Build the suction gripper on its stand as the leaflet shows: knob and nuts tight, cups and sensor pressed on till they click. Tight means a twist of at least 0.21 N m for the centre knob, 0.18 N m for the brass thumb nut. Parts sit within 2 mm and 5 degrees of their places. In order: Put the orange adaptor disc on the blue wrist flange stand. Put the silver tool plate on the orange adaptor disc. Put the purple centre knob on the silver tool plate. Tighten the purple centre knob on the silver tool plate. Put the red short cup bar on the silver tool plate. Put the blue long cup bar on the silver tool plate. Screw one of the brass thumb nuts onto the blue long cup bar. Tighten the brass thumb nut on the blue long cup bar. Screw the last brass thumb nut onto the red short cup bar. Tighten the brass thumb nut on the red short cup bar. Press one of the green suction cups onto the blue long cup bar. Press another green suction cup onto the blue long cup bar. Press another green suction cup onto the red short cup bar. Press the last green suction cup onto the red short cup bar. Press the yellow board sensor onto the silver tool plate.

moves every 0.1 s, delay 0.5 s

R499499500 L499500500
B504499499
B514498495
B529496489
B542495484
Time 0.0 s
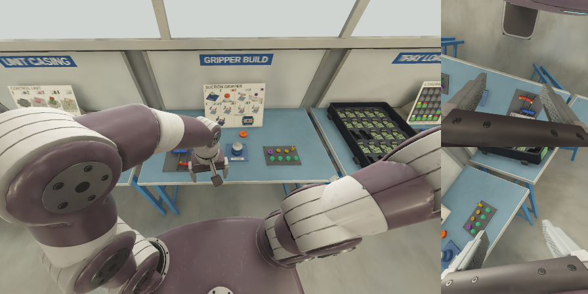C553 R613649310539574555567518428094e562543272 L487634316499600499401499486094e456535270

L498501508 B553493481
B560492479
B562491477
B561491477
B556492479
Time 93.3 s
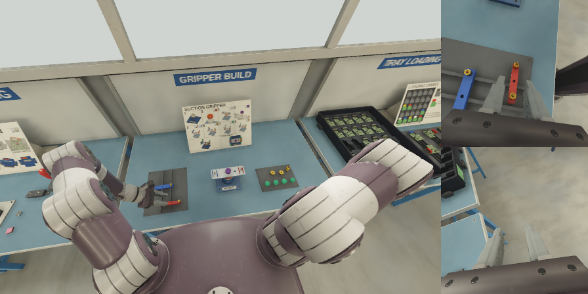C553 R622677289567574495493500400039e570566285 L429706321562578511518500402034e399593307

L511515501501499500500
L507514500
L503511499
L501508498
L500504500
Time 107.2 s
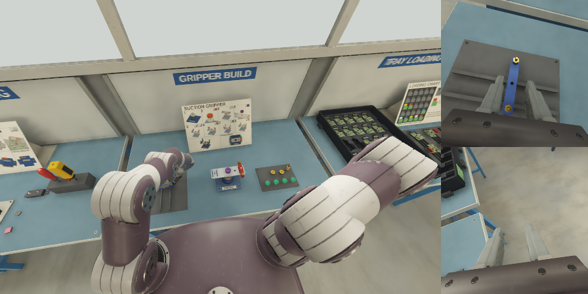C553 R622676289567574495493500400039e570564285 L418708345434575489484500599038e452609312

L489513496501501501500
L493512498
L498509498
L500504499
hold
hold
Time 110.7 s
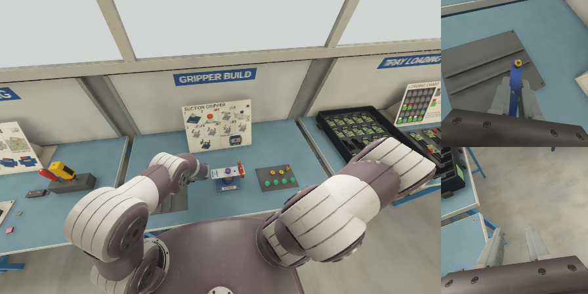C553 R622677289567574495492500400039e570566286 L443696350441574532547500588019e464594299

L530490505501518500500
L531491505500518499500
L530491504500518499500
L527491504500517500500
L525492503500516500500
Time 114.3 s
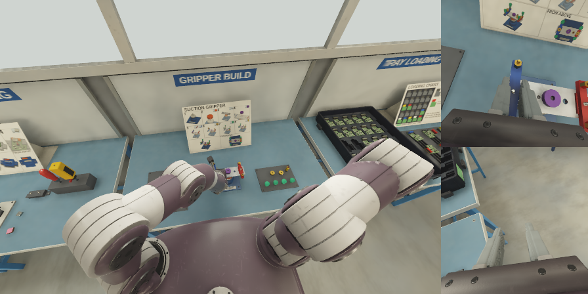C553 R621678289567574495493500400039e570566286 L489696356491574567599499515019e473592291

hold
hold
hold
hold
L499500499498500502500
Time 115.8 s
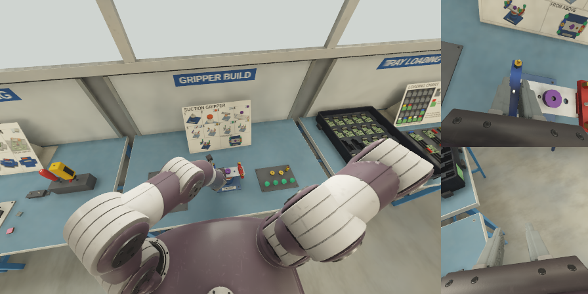C553 R621678289567574495493500400039e570566285 L488697356494578563599496515019e473591293

L499503499
L499503499
L500503499
L499503499
L499504499
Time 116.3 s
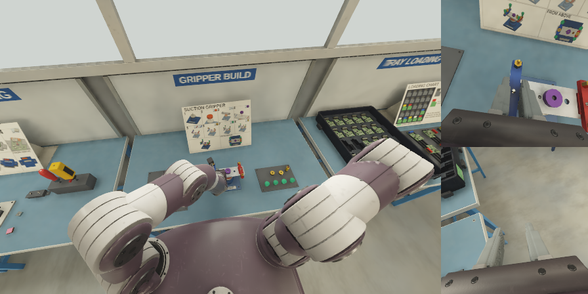C553 R621678289567574495493500400039e570566285 L488697356491574567599499515019e474593292

L499505499
hold
L499500500
hold
hold
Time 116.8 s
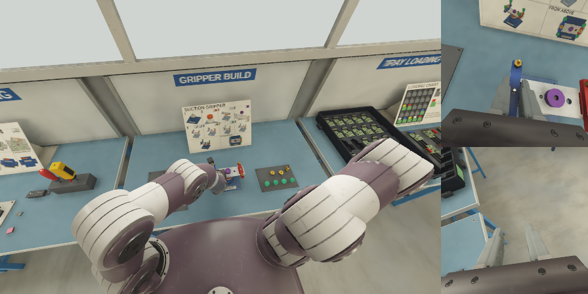C553 R621677289567574495493500400039e570566286 L489698357491574566599499515019e475594293

hold
hold
hold
L499500499500500500513
hold
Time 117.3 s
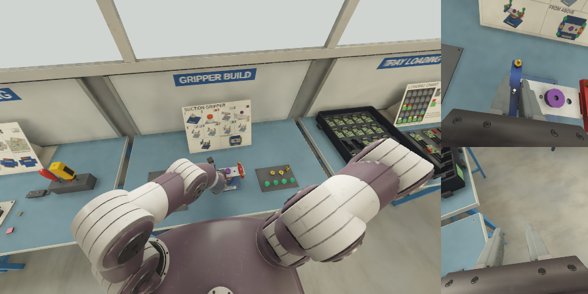C553 R622678289567574495493500400039e570566285 L488698356491575566599499515019e474593293

hold
hold
hold
hold
R494503508499498502500 L499491499
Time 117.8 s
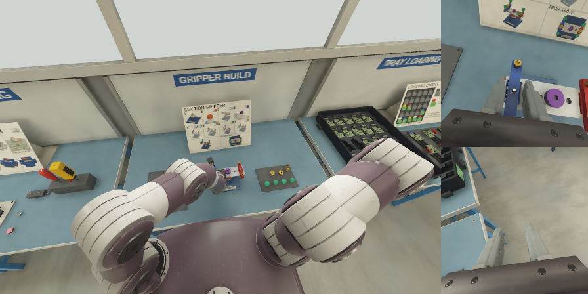C553 R621677289567574495493500400039e570566286 L488698356491575566599499515032e474593293

R488508518498495505500 L498482499
R482513528498492508500 L494475497499503502500
R478516535498490509500 L488474495499506505500
R473519541497489511500 L481478492499510508500
R471520545497488512500 L476485489499512510500
R470521547497487513500e498506517 L472490487498514511500e485483495
R470521547497487513500e494507510 L470491485497514511500e486482498
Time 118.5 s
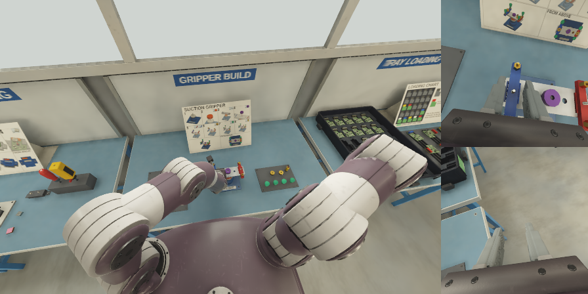C553 R619680294564577496497497400039e570567288 L488694356491575566599499514032e474590292

R469521547497487513500e492508508 L468491483497515510500e483480499
R469521547497487513500e492510509 L464491482497515509500e479480498
R469521548497487513500e494512509 L459491480496515507500e474479498
R469521548497487513500e494513508 L456491477495514505500e470478498
R471519544497488512500e495514507 L455492476495511502500e468480500
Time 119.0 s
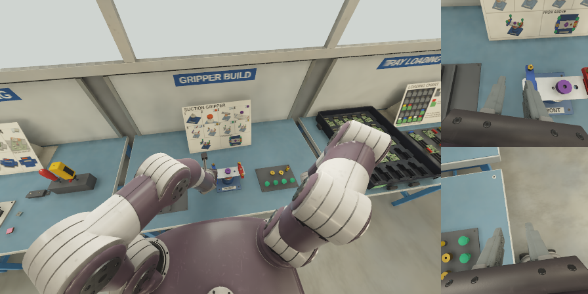C553 R606691316547588502518493402039e568571302 L477685351493575566599514493032e466580288

R474517540498489511500e496514507 L455494476495508499500e466482504
R479514532498491509500 L461496479496505497500
R484511525499493507500 L467497482497502496500
R487509520499494505500 L471498484498501496500
R488508519500494505500 L467498482499500494500
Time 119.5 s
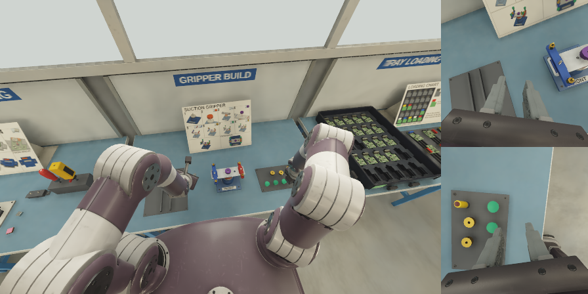C553 R591702340525597503540492409039e562581311 L458680341501579561591524467032e454569286

R486509521499494506500 L460498479500498491500
R486509521499494506500 L458499478502497489500
R487508519499494506500 L462500480503497489500
R489506515500495505500 L469500484503497491500
R491504512500497504500 L477499487503498494500
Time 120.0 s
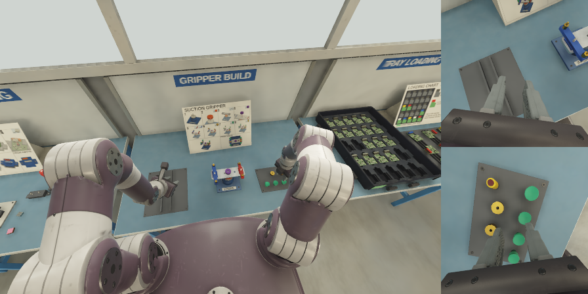C553 R582710354512599501554495416039e561591320 L440679332511582556590516459032e438563286

R495502508500498502500 L486499492503498497500
L494499495
R500500500 L499500498500500500500
hold
hold
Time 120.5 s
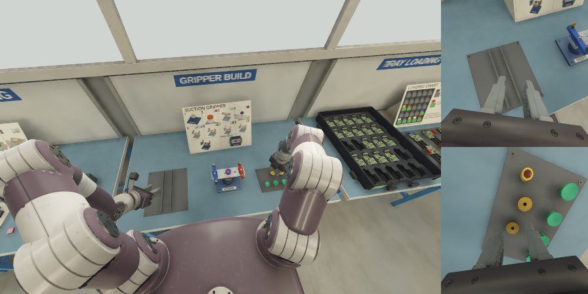C553 R576714364502600500562499421039e561598327 L423678323523577560593501464032e414564284

hold
hold
hold
hold
hold
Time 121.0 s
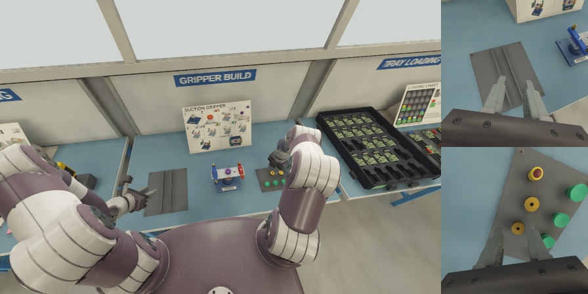C553 R575715366501600500563499422039e560600329 L420678322524575562593500464032e408566283

L501499499
R500499499
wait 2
R500504496500501501500 Le497500502
R501508493
R501511494501502501500
R501512496
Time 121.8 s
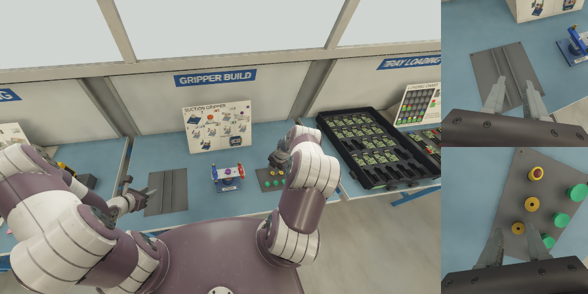C553 R575715366501600500563499422039e560600329 L420678322524575562593500464032e409565283

R500510497
R500506499
R500503499
hold
hold
hold
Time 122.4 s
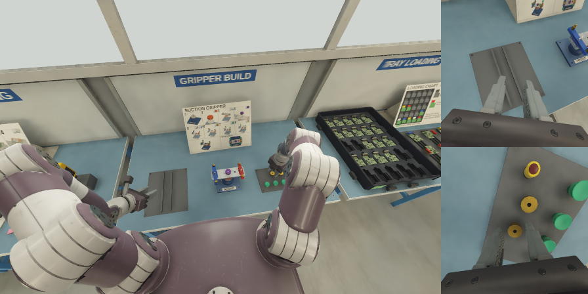C553 R575720364499600500561501421039e562604329 L420679322524575562593500464032e408566283

hold
hold
R499498499
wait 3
R500499500500500500461
hold
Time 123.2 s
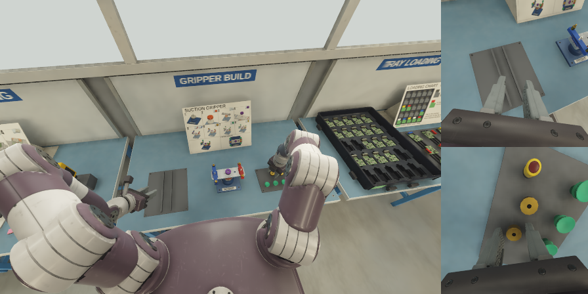C553 R575722364499600500561501421039e562605329 L420679322524575562593500464032e408566283

hold
hold
hold
hold
R500490499
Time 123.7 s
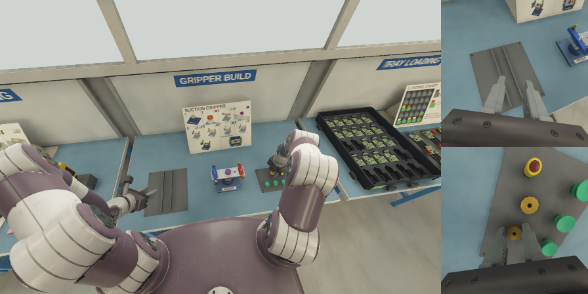C553 R575722364499600500561501421024e562605329 L420679322524575562593500464032e408566283

R500479499
R499466498
R496459497499499500500
R485455496499496500500
R472458494499493500500
R458467492499490500500
R449477491499489501500
R445484490500488501500
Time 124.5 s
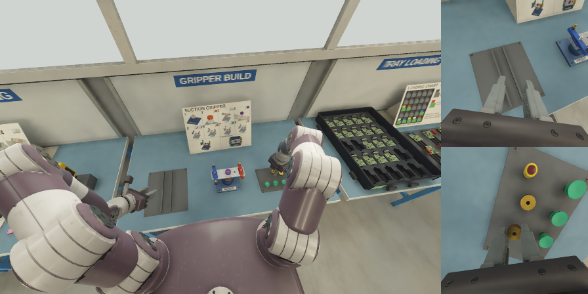C553 R575714364500600501561501421024e561598327 L420679322524575562593500464032e408566283

R444487490500487501500
R444487489499487501500
R444487489499487502500
R445487489500487502500e471492488
R445488489500487501500
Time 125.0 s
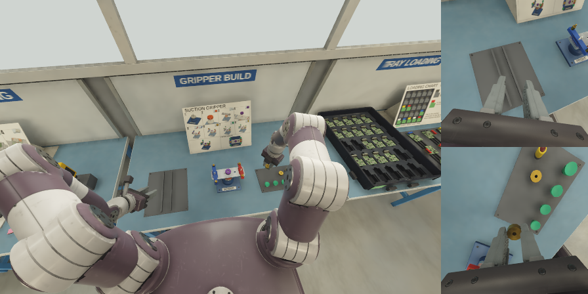C553 R559696362501600500571500429024e550581323 L420679322524575562593500464032e408566284

R445487489499487501500
R446487490499487501500
R449488491499488501500
R452490491500489501500
R457493492500490502500
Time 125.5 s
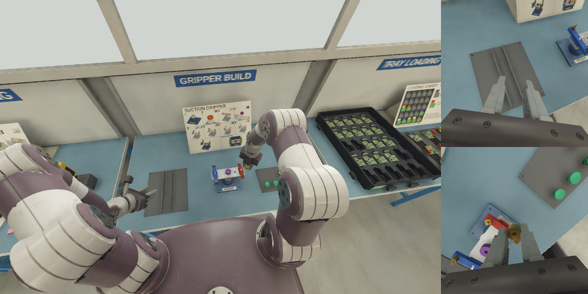C553 R531689358500600501585500447024e534574318 L420678322524575562593500464032e408566283

R462496493500491502500
R470503493500492501500
R478511495500494501500
R488516497
R496517498
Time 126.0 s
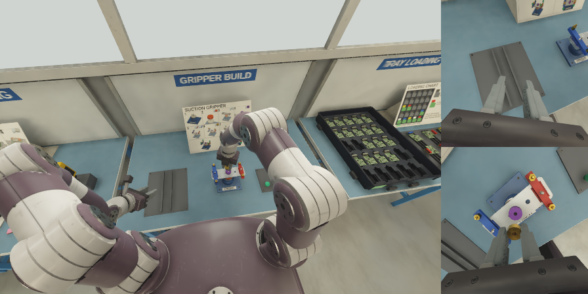C553 R504683354500600500594500467024e520570313 L420678322524575562593500464032e409565283

R500514499500500500500
R501510499
hold
R501501499
hold
